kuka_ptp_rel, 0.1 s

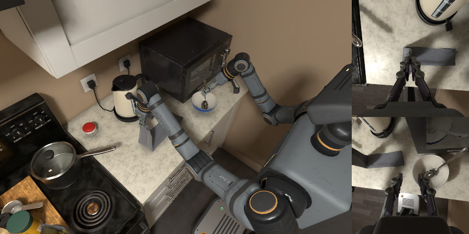R joints 23 27 122 43 -108 25, 526 -233 1106, 46 24 -86, 3 -97 -25, 40. L joints 48 -15 77 -13 -112 12, 636 109 1075, 22 -1 -98, 13 -99 4, 4. Torso joints 785. Camera 181 463 1816, 38 -50 -78, -76 -65 4

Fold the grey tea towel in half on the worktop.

R: PTP_REL {A1 -0.03, A2 0.10, A3 0.07, A4 0.09, A5 0.03, A6 0.07}
L: PTP_REL {A1 3.08, A2 -0.38, A3 -6.35, A4 2.89, A5 1.31, A6 2.10}
L: GRIP(0.0)
